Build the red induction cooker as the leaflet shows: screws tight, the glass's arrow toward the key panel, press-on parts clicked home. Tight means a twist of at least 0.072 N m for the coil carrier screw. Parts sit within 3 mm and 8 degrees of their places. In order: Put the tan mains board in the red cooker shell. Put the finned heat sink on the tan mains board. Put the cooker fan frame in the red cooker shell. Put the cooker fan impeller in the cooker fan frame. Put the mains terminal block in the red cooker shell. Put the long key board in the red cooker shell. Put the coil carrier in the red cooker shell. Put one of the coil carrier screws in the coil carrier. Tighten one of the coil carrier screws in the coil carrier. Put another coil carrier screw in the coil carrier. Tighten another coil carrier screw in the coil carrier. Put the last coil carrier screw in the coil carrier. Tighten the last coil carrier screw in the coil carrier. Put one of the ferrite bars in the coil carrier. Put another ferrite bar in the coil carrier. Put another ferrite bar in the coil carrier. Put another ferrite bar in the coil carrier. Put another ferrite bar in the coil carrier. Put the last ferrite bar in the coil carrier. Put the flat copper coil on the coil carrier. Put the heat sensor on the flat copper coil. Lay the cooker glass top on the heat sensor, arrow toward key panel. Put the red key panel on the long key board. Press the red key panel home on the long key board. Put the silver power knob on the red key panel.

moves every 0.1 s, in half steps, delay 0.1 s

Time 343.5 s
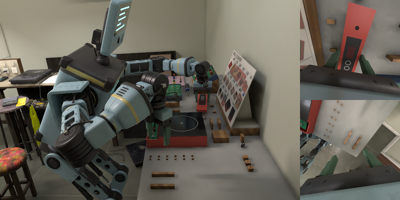C523 R497622444500600500563500422080e439597403 L568656601501600500403500524059e504606644

L456440451500498500500
L443460438500496500500e498482502
L433480429
L431492426500496502500
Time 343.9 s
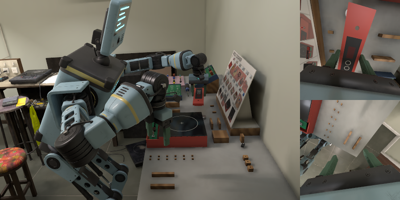C523 R497622444500600500563500422080e439597403 L558645590501600501402501521059e504602644

L430498424498496502500
L430502422498496500500
L430502422500496500500e511500473
L428500424500496502500e514496465
